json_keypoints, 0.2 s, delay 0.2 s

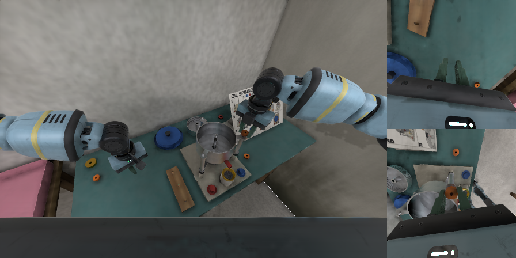R 487 -210 243, 0 1 -100, -73 -68 -1, 28. L 382 228 133, 0 0 -100, -63 78 0, 18. Base. Camera 146 0 634, 67 0 -74, 0 -100 0
{"right": {"points": [486.1, -210.4, 362.6, 504.2, -193.2, 242.8, 469.1, -226.0, 242.4]}, "left": {"points": [382.1, 227.8, 252.9, 369.7, 243.1, 133.0, 393.8, 213.5, 132.9]}, "base": [0.0, 0.0, 0.000]}

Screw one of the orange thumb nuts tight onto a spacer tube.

{"right": {"points": [486.6, -209.4, 353.5, 494.5, -201.8, 233.5, 479.9, -215.4, 233.4]}, "left": {"points": [382.3, 228.1, 252.8, 369.8, 243.3, 132.9, 393.9, 213.7, 132.7]}, "base": [0.1, -0.1, 0.000]}
